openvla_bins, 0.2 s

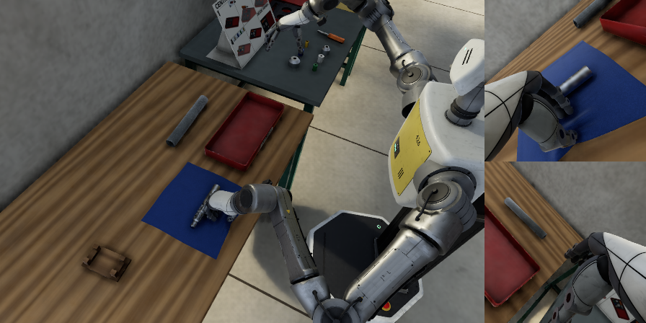R 156 -415 1276, -5 62 78, -98 -16 7, 104, tips 9 -10 133, 25 112 135, 7 113 135, -11 113 131. L -62 168 1097, -6 62 78, 88 40 -25, 27, tips 14 -26 134, 25 -68 136, 6 -70 135, -11 -67 132. Base. Camera 1803, 5 -62 -78

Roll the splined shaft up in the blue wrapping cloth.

128 128 128 128 128 128 255 128 128 128 128 128 128 128 128 128 128 128 128 126 127 129 128 128 128 41 128 126 128 128 131 128 129 130 128 128 131 128 128 128 128
